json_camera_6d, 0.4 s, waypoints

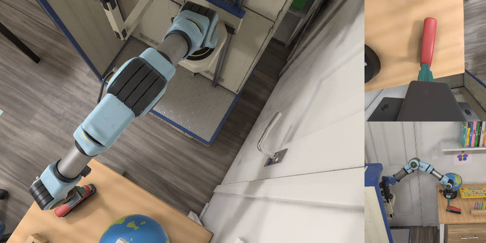R -328 228 971, 1 22 98, -65 -74 17, 0. Camera 1818, 0 -22 -97
{"arm": {"position": [-0.328, 0.228, 0.971], "rotation": [-0.763, 0.631, -0.136, -0.646, -0.744, 0.172], "gripper": 0.000}}

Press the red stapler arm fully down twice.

{"arm": {"position": [-0.327, 0.229, 0.978], "rotation": [-0.760, 0.634, -0.142, -0.650, -0.741, 0.168], "gripper": 0.000}}
